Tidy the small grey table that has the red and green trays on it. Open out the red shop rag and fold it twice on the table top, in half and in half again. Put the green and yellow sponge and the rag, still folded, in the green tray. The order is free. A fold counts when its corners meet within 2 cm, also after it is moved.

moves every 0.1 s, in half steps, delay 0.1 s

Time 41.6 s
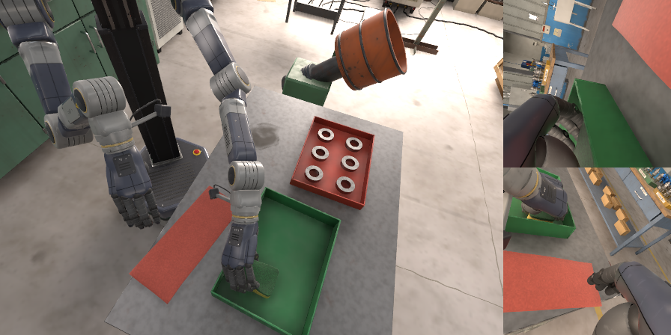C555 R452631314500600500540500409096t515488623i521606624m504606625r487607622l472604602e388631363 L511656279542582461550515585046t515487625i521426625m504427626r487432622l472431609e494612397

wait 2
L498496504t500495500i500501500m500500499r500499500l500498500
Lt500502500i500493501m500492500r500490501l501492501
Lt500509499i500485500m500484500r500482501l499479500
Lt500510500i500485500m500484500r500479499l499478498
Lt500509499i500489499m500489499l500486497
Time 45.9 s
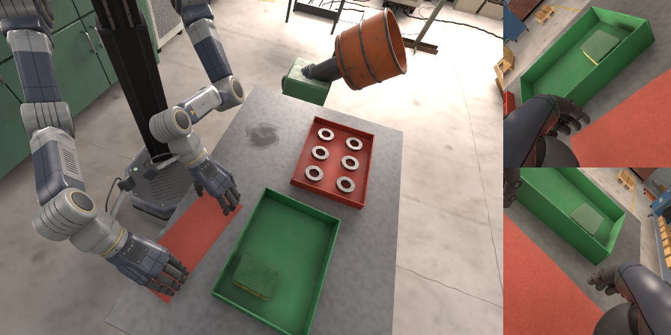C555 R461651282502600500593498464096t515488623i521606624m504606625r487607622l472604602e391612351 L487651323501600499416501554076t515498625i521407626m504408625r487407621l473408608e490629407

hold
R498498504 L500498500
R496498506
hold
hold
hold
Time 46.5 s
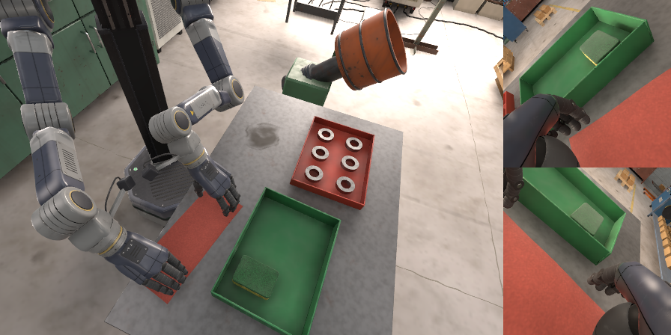C555 R461651282502600500593498464096t515488623i521606624m504606625r487607622l472604602e390613352 L487651323501600499416501554076t515498625i521407626m504408625r487407621l473408608e490629407

Lt500501500
Lt500504500i500496500m500498500r500507500l500499500
Lt500508500i501491500m501493501r501532491l502517502
Lt500511499i502492500m502489500r502550467l506545490
Lt500510498i502492498m502489499r503541451l507551464
Lm501493499r501517460l503529453
Lr501503479l501507467
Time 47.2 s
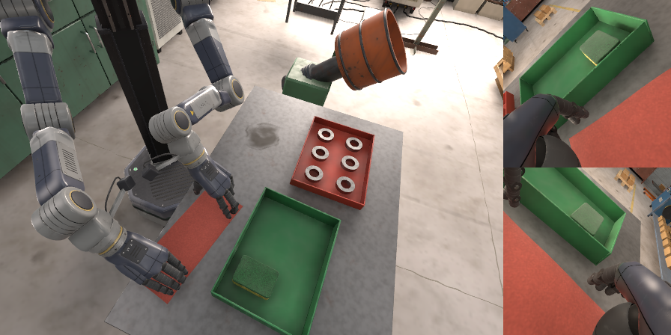C555 R461651282502600500593498464096t515488623i521606624m504606625r487607622l472604602e390613352 L487651323501600499416501554096t515511623i523397625m506396625r490460580l479461585e490629407

Lr500500493l499498485
Ll500500495
Lr500500498l500499497
Rr500499500 Ll501500499
Ri501500500m501500500r500480501l501492504
Ri502500500m502500500r501448487l503463506
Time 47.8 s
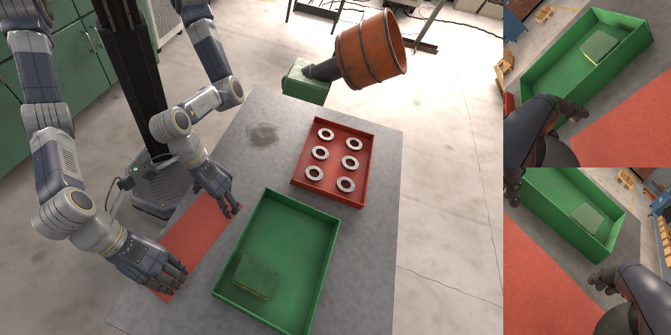C555 R461651282502600500593498464096t515488623i521606624m504606625r487606622l472604602e390613352 L487651323501600499416501554096t515513623i523398625m506394625r490460566l478461560e490629407

Ri502500500r502438457l507439486
Rr502460448l506448460
Rr502488462l504475456
Rr501499488l500497472
Rr500500498l500500492
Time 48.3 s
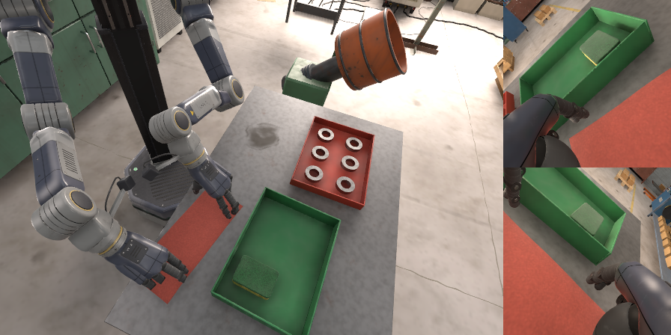C555 R461651282502600500593498464096t515488623i523606624m506606625r490540571l479538571e390613352 L487651323501600499416501554096t515513623i523398625m506394625r490460566l479461560e490629407

Rr500500498l501500498
Rr500500498l501500498
Rr500500498
Rr500500498
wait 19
Rt500504501i500493501m500496500 Lt500490502i500503500m500505500
Rt500512501i500485501m500488500 Lt500482502i500511500m500513500
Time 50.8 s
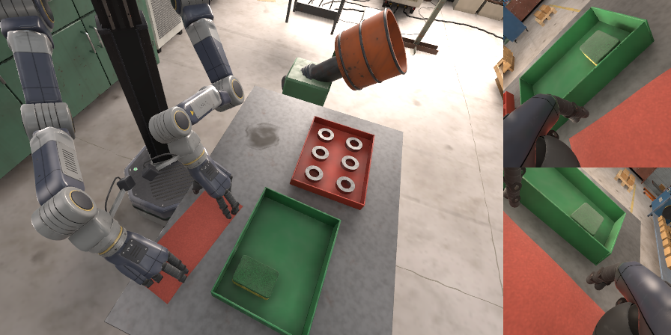C555 R461651282502600500593498464096t515488623i523605624m506606625r490540566l479539560e390613352 L487651323501600499416501554096t515512623i523397625m506394625r490460566l479461560e490629407

Ri501486501m500488500 Lm500513500
Rt500513500i501489500m500488500 Lt500489500i501506499m500512500
Rt500512500i500496500m500488500 Lt500496499i501508499m500511500
Rt500506500i500496500m500495500 Lt500495500i500504500m500505500
Rt500505500i500496500m500495500 Li500504500m500505500
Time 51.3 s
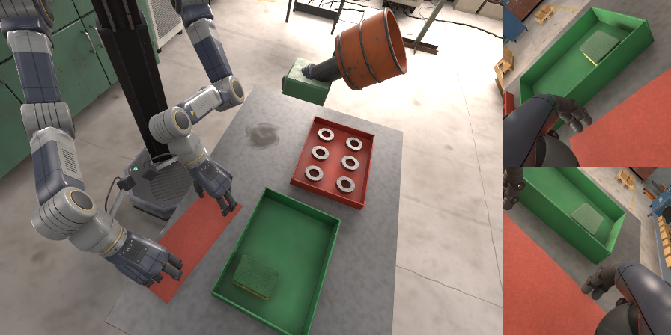C555 R461651282502600500593498464065t515507624i524587626m506587625r490540566l479539560e390613352 L487651323501600499416501554065t515493624i524413626m506414625r490460566l479461560e490629407

Rt500505500i500498500m500498500 Lt500496500m500502500
Rt501519499i499492500m500491499r500501498l500501498 Lt500486499i499507500m500507499r500499498l500500498
Rt500506500i500497500m500497500r500501500l500501499 Lt500497500i500501500m500502500r500499500l500500499
Rt500495500i500501500m501501500r500500501l500500501 Lt500504500i500501500m500499501l500500501
Rt499490500r500500501l500500501 Lr500500501l500500501
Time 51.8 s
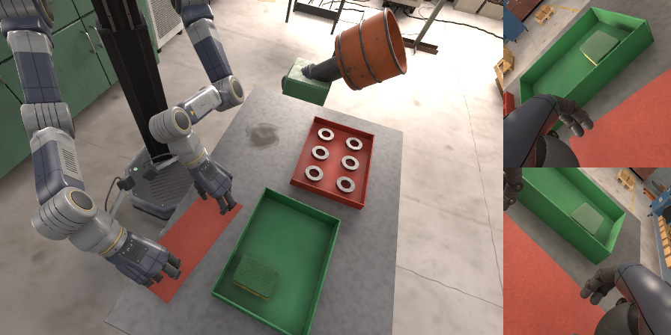C555 R461651282502600500593498464047t516519624i523581626m506581625r490541565l479539559e390613352 L487651323501600499416501554051t515484624i523417626m506419625r490459565l479461559e490629407

Ri500502500 L500500502
R498504502 L500504502
R498510502 L500510502
R500514504 L498514502
R500514504 L498516502
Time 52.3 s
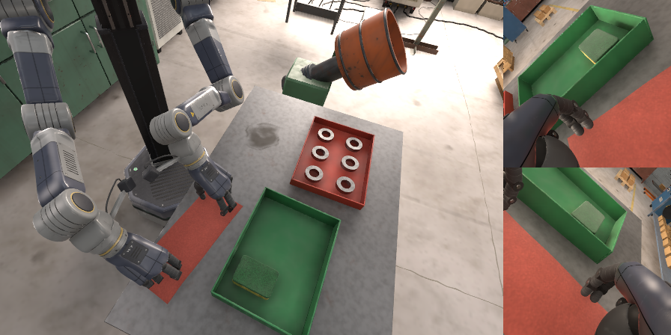C555 R461653282502600500593498464058t515510624i524583626m507584625r490540566l479539559e391613352 L487653323501600499416501554058t515490624i524417626m506417626r490460566l478461560e490629407

R498514502 L498516502
R498514502 L500514502
R498514502 L500514502
R498514502 L500514502
R498512502 L500514502
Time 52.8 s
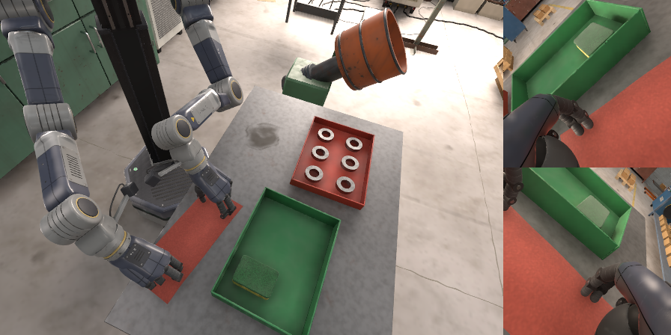C555 R461657282502600500593498464058t515510624i524583626m507584625r490540566l479539559e391614352 L487657323501600499416501554058t515490624i524417626m506417626r490460566l478461560e489631409

R498510504 L500512502
R498508504 Lm501500500
R498508504500500502500m499500500
hold
R498508502t501500501 Lt499499500
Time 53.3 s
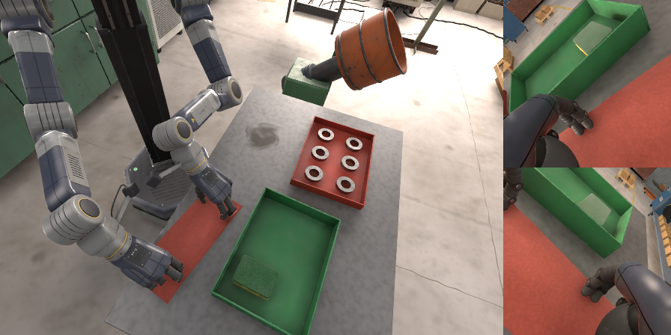C555 R461658282502600499593498464058t514510624i523583626m506584625r490540566l479539559e391614352 L487658323501600499416502554058t515490624i524417626m506417625r490460566l478461560e489631409

R498508502 L498508502m500499500
hold
Li500500499
R498506504i501500499 L500506504
R500504506m500499501 L502504506
R502504510t501506500i500497500m500497500r500500499l500500499 L504502510
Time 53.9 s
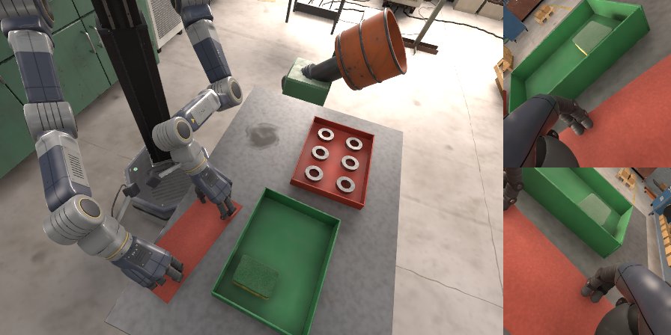C555 R461658282501600499593499464058t514510625i524583625m506584625r490540566l479539559e391614352 L487658323501600499416502554058t515490624i524417625m506416625r490460566l478461560e489632409

R506502516500498500500t501512499i499495500m500495499r500500497l500500497 L506502516
R511504524i499494500m500495499 L509502524500498500500
R515504528500498498500i500495500m500495500r500500497l501501497 L513502530i500500501
R519502533i500496500m500496500r500500497 L515502534502496500500
R523502537500496500500t501501500r500500497l500500498 L517502537
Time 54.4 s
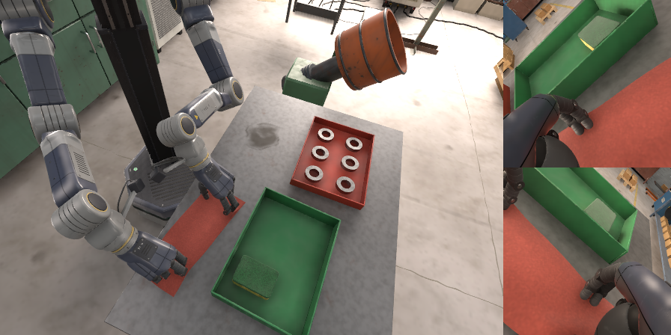C555 R463658286502600499594498466042t515520624i523577625m506577624r490540563l479540556e391617354 L489658327501600499415501553058t515489624i524417625m507416625r490460566l478461560e490634413

R525502539i500498500m500498500r500501498l500500498 L521502541500496500500
R527502543500496500500t501499500l500500499 L523502545500496500500
R529502547500496500500r499501501l500500501 L524502549502496500500t500500501e513518536
R532502551502496500500r499500502l500500502 L526502553502496500500
R534502553502496500500r500500503l500499502 L528502559502496500500m499501500
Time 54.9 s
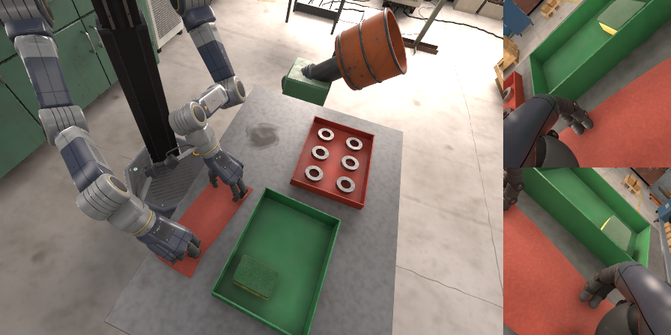C555 R471658296502600499595498469039t515520624i523574625m506574625r490541560l479540554e393622358 L495658338501600499413502550058t515489624i524417626m507416625r490460566l478461560e493639421

R538502557500494500500l501499502 L530504561500496500500
R540502561500494500500t500499500r500500502 L532504565500494500500t500497500i500502500m500502500
R542502565500494500500l500500501 L534504569502494500500t500490499i500505500m500505500r500500497l501499498
R542502567500494500500t500499501l500500501 L534504571502494500500t500483497i499509499m500508498
R544502569500494500500 L536502573502494498500t500485498i499509499m500509499r500500497l501500497
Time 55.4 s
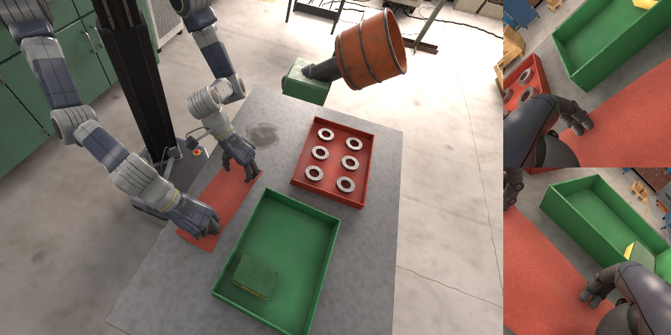C555 R481658311501600500596499473040t515519624i523574625m506574625r490541564l479539557e396626363 L504658354501600499411501546052t516486625i524419626m506419625r490460565l479461559e492645435

R546502571500494500500e516504515 L536502575502494498500t500492498i500507499m500507499r500500497l501500498e482520559
R546502571500494500500 L536502575500494500500t500498500i500505500m500504500l500500498
R546502569500494500500r500499501 L536502575500494500500t499502501m500502501r500500497l500500498
R544502569500494498500 L536502575502494500500t499503501l500500498
R544502569500494498500 L536502573502494500500m500501501r500499498l500499498
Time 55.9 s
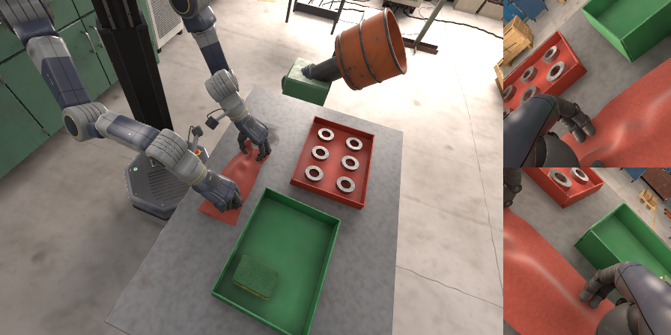C555 R494658330501600499598499479041t514518624i523574625m506574625r490541564l479539558e401627368 L514658374501600499409502541031t516474623i523428625m506428624r490460561l479460555e485652450

R544504569502494500500 L536502573502494500500i500502500r500499500l500499500
R544504569500494500500 L536502573502494500500t499501500i500501500r500499502l500500501
R542502569l500500501 L536502571r500500503l501501502
R538502565 L536502567l501501502
R532502555 L532502557r500500502l500500502
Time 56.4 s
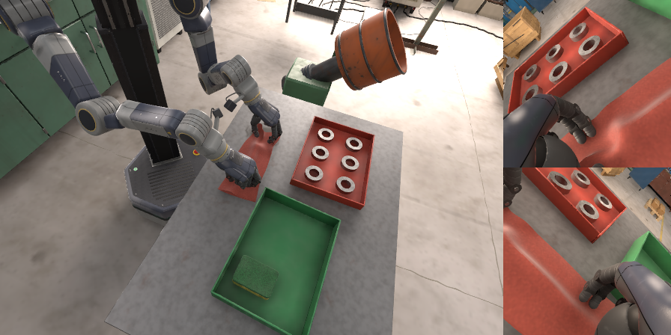C555 R506658348501600499599499484041t514518624i523574625m506574625r490540565l479539558e408626373 L524658393501600499407501537032t516477624i523430625m506430625r490459561l479460555e472655459

R519502533 L519502533t500501500r500500502l500500502
hold
L498502502
L498502502500498500500
L498502502
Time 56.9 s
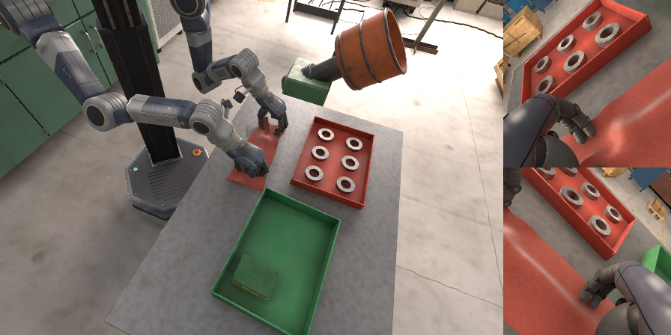C555 R511658356501600499599499484041t514518625i523574625m506574625r490540565l478539559e411625376 L529658400501600499407501537033t516478624i523430625m506430625r490459564l479461558e467656460

Lr500501501l500500501
Lm500499500
Rt501498500i500502501m501502501 Lt499503501i500497501m500496501
Rt501494500i500507501m501507501r500500501 Lt499509501i500491501m500490501r500500501
Rt501491500i500509500m500509500 Lt500512500i500487500m500487500l500500501
Ri500508500m500508500l501500501 Lt500510500i500488500m500489500
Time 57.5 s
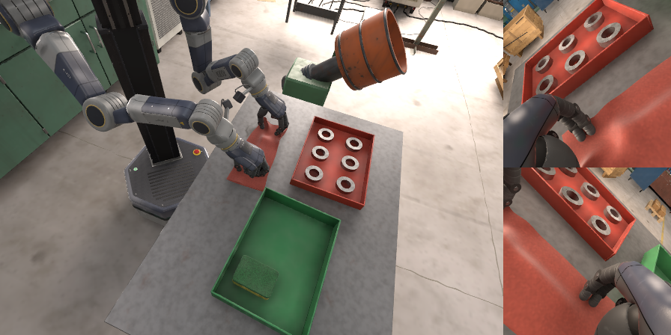C555 R511658356501600499599499484048t515515624i524578626m507578625r490540566l478539559e411625376 L529658400501600499407502536044t515483625i523424626m506424625r490460565l478461559e467656460

Rt500493500i500506499m500505500 Lt500508500i500491500m500492500
Ri500504499m500503500 Lt500506500i500495500m500494500
Rt500495500m500503500 Li500496499
Ri500499500 Lm501497500
Rt501496500
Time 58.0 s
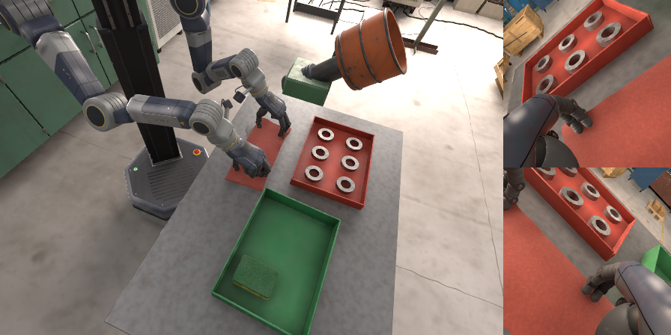C555 R511658356501600499599499484061t515510624i524586625m506585625r490540566l479539560e411625376 L529658401501600499407502536063t515492624i523413625m506414625r490460566l478461559e467656460

Li500501500
Lt500496500i500504500m500501500
Lt500489500i500507501m500504500r500500498l501500498
Lt501483499i500508501m499507500r500500497
Rm500502501 Lt501487499i500506500l501500497
Li500506500m500506500r500500497
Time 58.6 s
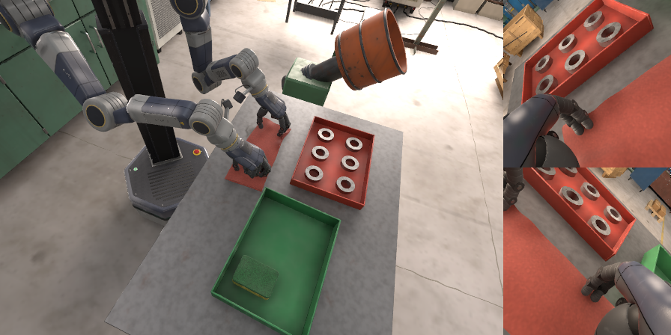C555 R511658356501600499599499484060t515509625i523585625m506584625r490540566l479539560e411625376 L529658401501600499407502536050t515483624i524418626m506418625r490460564l479461558e467656460

Li500506500m500505500r500500497l500500498
Lr500500497l500500498
R496498500 L496498500t499501500r500499498l500500498
R498486498t500498499 L498486500t499501501l500499499
R504478496t500498500 L504478496r499499501
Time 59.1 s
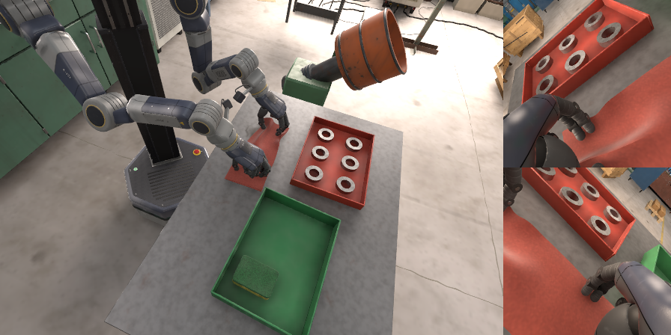C555 R511658356501600499599498484063t515507625i523585625m506585626r490540566l479539560e411626376 L529658400501600499407502536037t516477623i524424626m506425625r491460560l479460554e467656460

R518480493t500507500i500496500m500496499r500500499l500500499 L518480491t500506501i500499500m500498501r499500507l500501505
R532490491502500502500t500503500i500500501m500498499r500501500l499500500 L532490487502500502500t500513500i500490500m500490501e560488498
R542492487i500501500l500500501 L539494483l500501504e566484498
R538494489m500501500l500500501 L536494485500500502500m500494500r500500501
R518496493498500500500l501500500 L518496491i500498500
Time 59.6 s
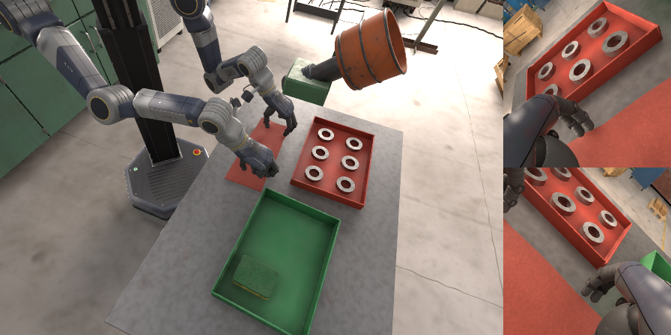C555 R518655353500600501599500484059t516510624i524584626m506584625r490541566l478539560e418617376 L536655397500600500407500536055t515488624i524417626m506417626r490460566l478461559e481653459

Rr500499500
hold
hold
hold
hold
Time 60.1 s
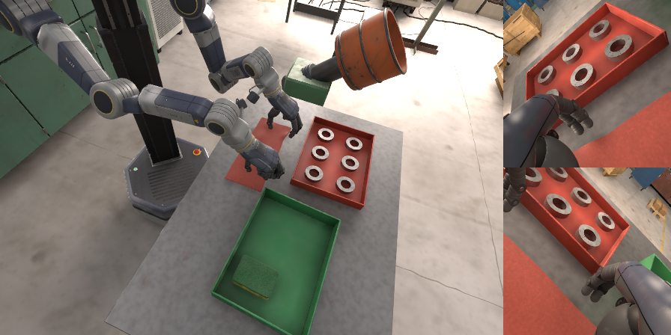C555 R520654352500600500599500484060t515509624i524584625m506584625r490540566l479539560e421613377 L538654396500600500407500536060t515490624i524415626m506416626r490460566l478461559e484652459

L498500502
L496500502
hold
hold
R498500500t500503500i500497500m500498500 Lt500496501i500502500m500503500
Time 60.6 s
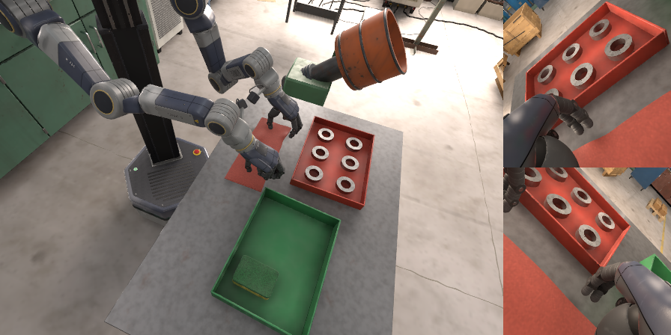C555 R521654352500600500599500484060t515509624i524584625m506584625r490540566l479539560e421613377 L538655396500600500407500536060t515490624i524415626m506416626r490460566l478461559e483652459

Rt500506500i500495500m500495500 Lt500494501i500509500m500505500
Ri500495500 Lt500495500i500504500m500505500
Rt499505500i500495500m500495500 Lt500496500i500505500m500505500
Rt499504500i500495500m500495500 Lt500497500i500503500m500504500
R496498502t500507500i500497500m500497500r500500499l500500499 Lt500498499m500502499
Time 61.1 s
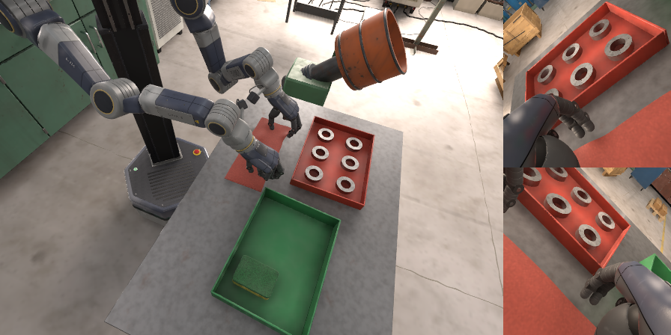C555 R521655352500600500599500484049t515515624i524579625m506579625r490540566l479539560e421613377 L538655396500600500407500536048t515485625i524421626m506421626r490460566l478461559e483652459

Rt500500501i500499500r500501500l500500499 Lt501486498i499508499m500507498r500500498l501500498
Rt501508499i500495500m500495499r500500499 Lt500497500i500502500m500502500r501500500l501500500
Rt500499500i500499500m500499500r500500501l500500501 Lt500502501i500499500m500499501r500500501
R498502500 L502504500t499506501r500500501l500500501
R500508500 L506508498
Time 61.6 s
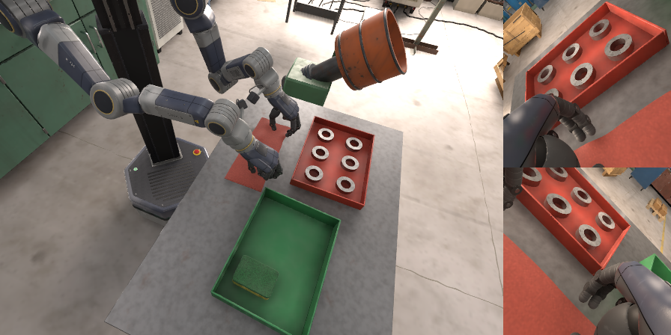C555 R521655352500600500599500484036t515522624i523573625m506573625r490540566l479539559e421613377 L538655396500600500407500536037t515479624i523426626m506426625r490460566l479461559e483652459

R502512500 L506512498
R500512500 L504512498
R498512500 L500512500
R498512500 L498510500
L498506500
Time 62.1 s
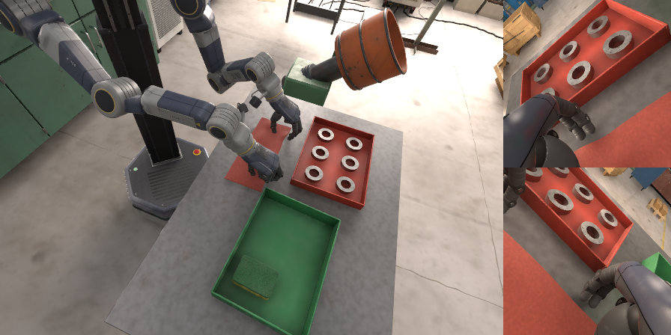C555 R521658352500600500599500484041t515519624i524575625m506575625r490540567l479539560e421613377 L540658396500600500407500536042t515482625i523425626m506424626r490460566l479461559e482653459

R496504502 L498504502
hold
hold
hold
Rt500502500i500498500m500498500 L498504500500500498500t500496500i500503500m500503500
Rt500509500i500490500m500490500 L498502500500500496500t500493500i500505500m500505500
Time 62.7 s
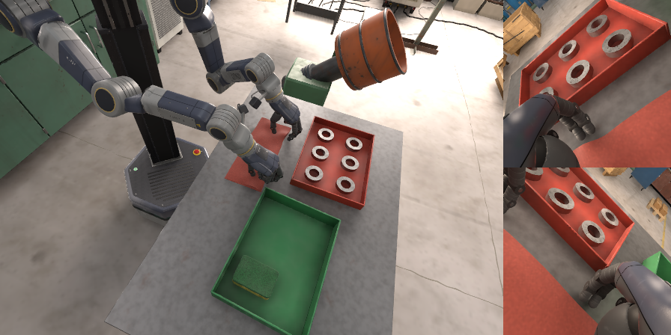C555 R522658352500600500599500484041t515519624i524575625m506575625r490540567l479539560e422613378 L540658396500600500407500536042t515482625i523425626m506424626r490460566l479461559e482653459

Rt501503500i500499500m500499500r500500499l500500499 Li500505500m500505500
Rt501511498i500497499m500497499r500500497l500500498 Lt501494500i500505500m500505500
Rt500504500i500496500m500496500r500500499l501500500 Lt501495500i500505500m500505500
Ri500497500m500496500r500500501l500500501 Lt501495499i500502499m500502499
Rt500501501i500497501m500497501 Lt501487497i500506499m500506498r500500497l500499498
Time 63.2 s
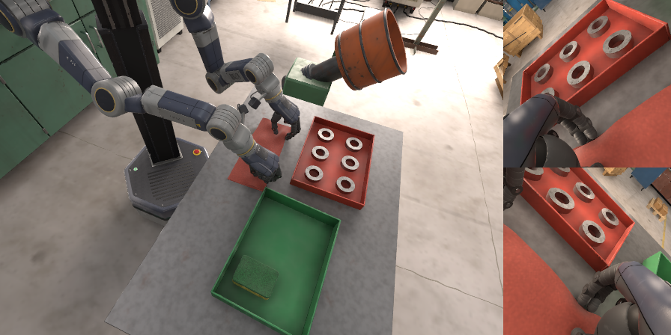C555 R522658352500600500599500484025t515527624i524567625m506567625r490540565l479539559e422613378 L540658396501600500407501536026t515474625i523433625m506433625r490460566l479461559e481653459

Rt501504499i500498499m500498499 Lt502481495i499509498m500509497l501500497
Rt501513497i499494499m500494498r500500497l501500497 Lt502483495i499509498r500500497l501499497
Rt502520494i499491497m500491496 Lt501488496i499507498m500506498r500500497l501499498
Rr500500497 Lt500498500i500502500m500503500r500500497l501500498
Rt501509497i499494499m500495499r500500497l501500497 Lt500500501m500502500r500500497l500500498
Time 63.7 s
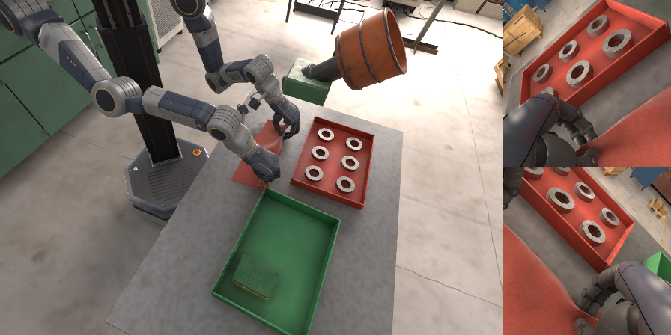C555 R522659352500600500599500484001t516543620i523559623m506558622r490540563l479539557e422613378 L540659396501600500407501536003t516459621i523441624m506440623r490460561l479460555e481653459

Rt500500501i500498501m500499501r500500497 L496500502t500501501i500501500m500501500r500500497l500500498
Rt500497502i500500501m500500502r500500497l500500498 Lt499502501i500501500m500501500l500500498
Rt499496502r500500497l500500498 Lt499504502i500500501m500500501r500499498l500499498
Rt499496502l500501498 Lt499505502l500499499
Rt499496502i501501501r500501499 Lr500499501l500500501
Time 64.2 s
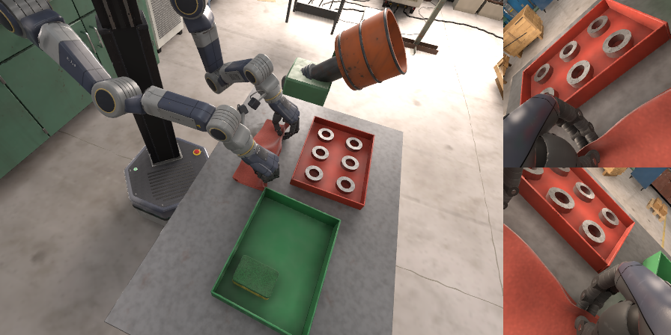C555 R522659352500600500599500484003t516541622i523558624m506558624r491540559l479539554e421613378 L540659396501600500407501536006t516461623i523440625m506440625r490459558l479460552e480653459

Rt499495502r499502500l500501500 Lr500500502l500501503
Rm500500501r499501502l500500502 Lr500500503
Rr500500503 Lr500500503l500500503
Rt500498500i500499500m500499500r500500503l500500503 Lt500503501i501500500
Rt500505498i499496499m500496498l500500501 Lt499508501i501495500m500496500r500500502
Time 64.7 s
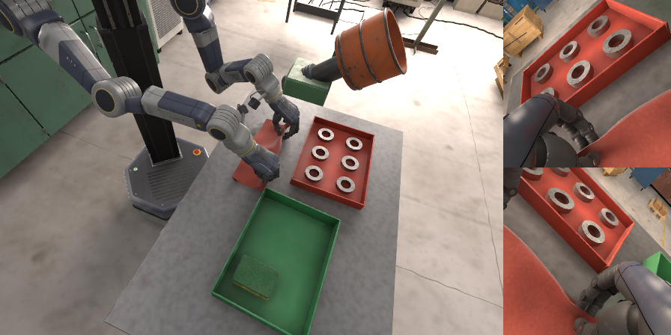C555 R522659352500600500599500484005t516539623i524559625m506558625r490541561l479540555e421613378 L540659396501600500407501536007t516462623i523441625m506440625r490459562l478460556e480653459

Rt501512496i499493498m499493497r500501499l500500499 Lt499516502i501488501m500489501r500501503l500500502
Rt501514495i499493498m499493497r500500497l501501498 Lt500519501i500485500m500485500r500501503
Ri499494498r500500497l501501498 Lt500517501i500489500
Rt501513495i499493498m500493497r500501497l501501498 Lt501514500m500494500r500500502l501501502
Rl500501498 Lt501511500
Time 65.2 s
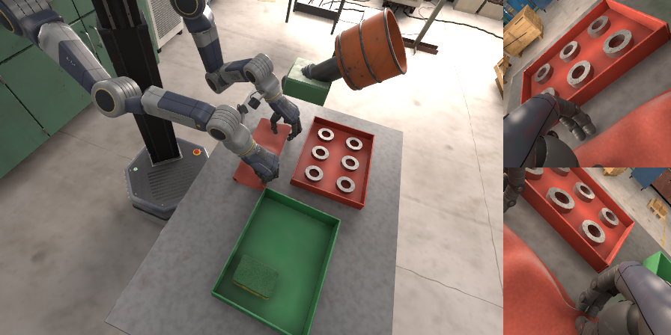C555 R521659352500600500599500484000t515541622i523556624m506556624r490541559l479541553e421613377 L540658396501600500407501536041t515480624i524425626m506424625r490460566l478460559e481653459

Rt502514495r500501498 Lt501509500
Rm499492497l500500498
Rr499501498l500500499
Rt501515494i498493497 Lt501502501
Ri498492497 Lt501501501
